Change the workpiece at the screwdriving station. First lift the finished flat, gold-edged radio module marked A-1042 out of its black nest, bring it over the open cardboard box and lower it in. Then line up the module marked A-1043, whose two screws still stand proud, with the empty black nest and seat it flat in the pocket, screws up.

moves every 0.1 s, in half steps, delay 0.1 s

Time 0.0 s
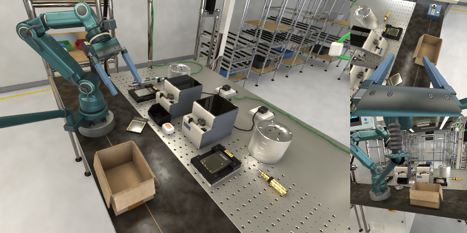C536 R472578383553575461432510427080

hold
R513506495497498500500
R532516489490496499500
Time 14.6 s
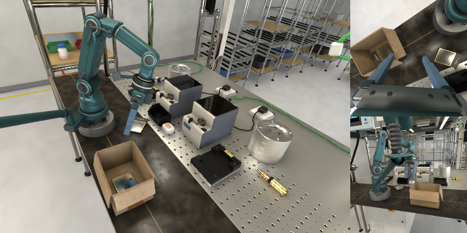C536 R471614382470595491513513598080

R496536567537590498500
R498538565540588501500
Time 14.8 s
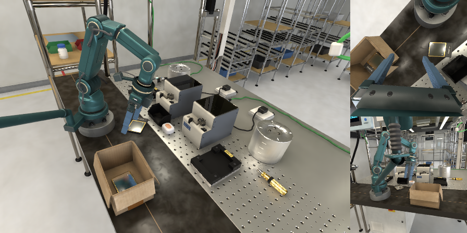C536 R471617387471595509538503592080

R499538567541588502500
R500538565541588505500
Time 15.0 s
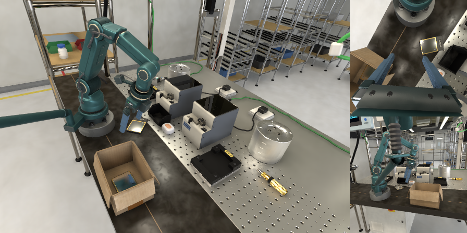C536 R470621393475593526560493580080

R500538565541588505500
R500536565541586508500
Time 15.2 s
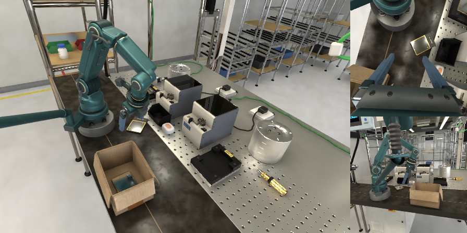C536 R470624398482589543578486561080

R502534564543586509500
R500534562543586512500
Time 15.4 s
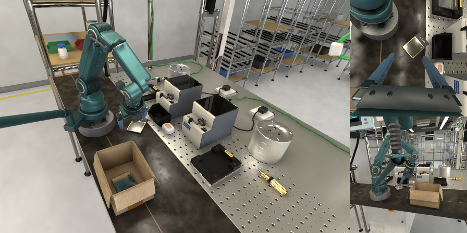C536 R470627403492582556591482538080

R499532561542586516500
R497530557541582518500
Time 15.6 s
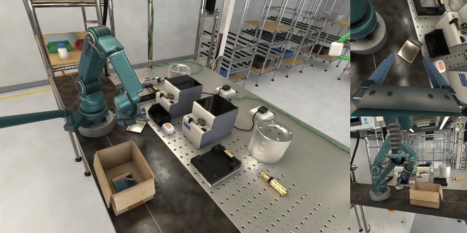C536 R470630409504575567598483513080

R497522545533568517500
R496516534525552514500
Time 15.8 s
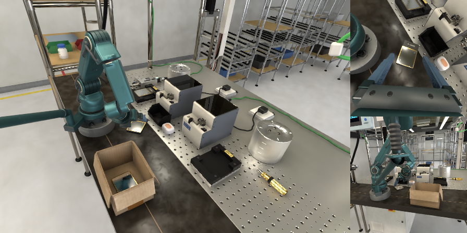C536 R470632413516567572599488490080

R498508520515532508500
R499504510
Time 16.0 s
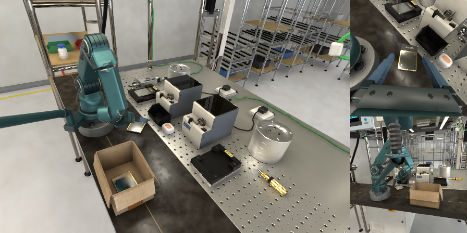C536 R470633415523564573597492478080

hold
hold
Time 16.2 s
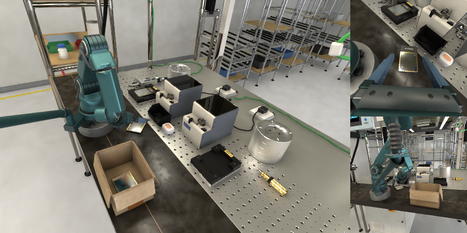C536 R470633415524563573597492475080

hold
R506518505
R510534509
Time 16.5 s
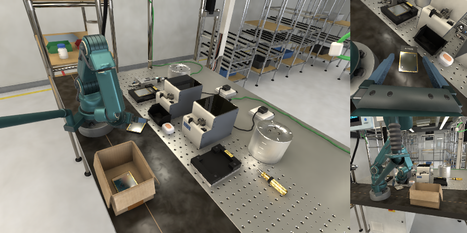C536 R470633416524563573597492475080

R511542512
R509542511
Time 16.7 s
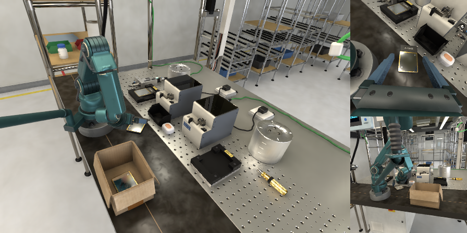C536 R471636416524563573597492475080

R506534508500502500500
R503526506
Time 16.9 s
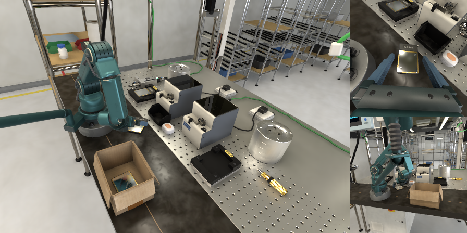C536 R471640417524563574597492475080

R501516501
hold
